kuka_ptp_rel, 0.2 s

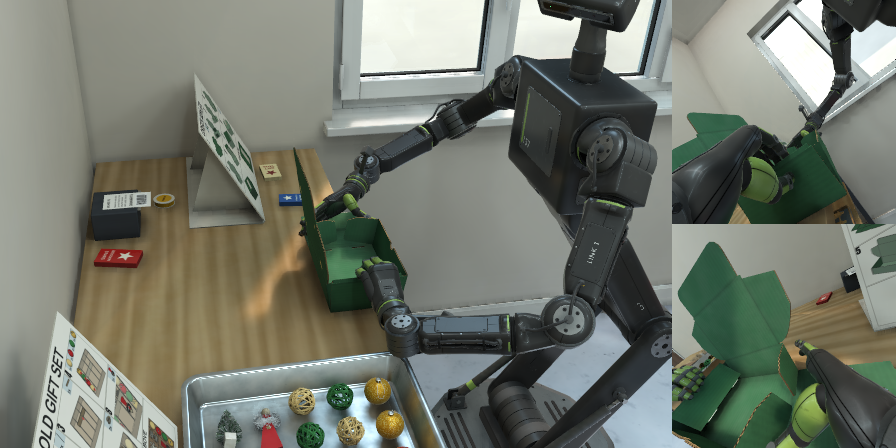R joints 14 51 -36 89 130 -30 -12, 473 -183 853, -3 92 -39, 100 3 0, 96, tips 15 -36 106, 27 143 98, 4 143 110, -17 143 99, -38 123 85. L joints 28 33 -39 73 136 -69 -100, 447 77 871, 2 -80 -60, -2 60 -80, 15, tips 15 -37 123, 21 -67 125, 4 -68 125, -13 -69 121, -28 -64 109. Torso joints 442. Base. Camera 806 1357 1791, -17 -85 -51, -98 19 2

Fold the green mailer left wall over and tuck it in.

R: PTP_REL {A1 -0.39, A2 -0.37, A3 -0.01, A4 0.43, A5 0.23, A6 0.54, A7 -0.58}
R: SET_middle({middle_x 0.0, middle_y 3.5, middle_z -2.3})
L: PTP_REL {A1 0.00, A2 0.02, A3 0.00, A4 0.06, A5 0.00, A6 0.02, A7 0.03}
L: GRIP(0.6)
